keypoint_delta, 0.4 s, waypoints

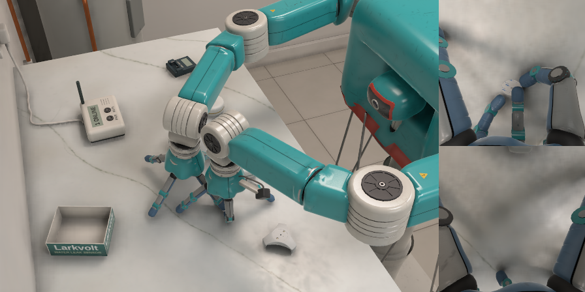R -79 815 709, -6 100 5, 80 8 -59, 126, tips 0 -105 99, 104 0 100, 0 105 99, -104 0 100. L 10 812 652, 0 100 2, 15 1 -99, 31, tips 0 22 110, 96 0 108, 0 -22 111, -96 0 109. Camera 811, 0 70 72, 100 0 0

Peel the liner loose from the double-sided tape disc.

R501501499498498502497501502t500500501i501500499m500502497r499500499 L500501500499500509501500491t500498499i500500500m500505499r500500500
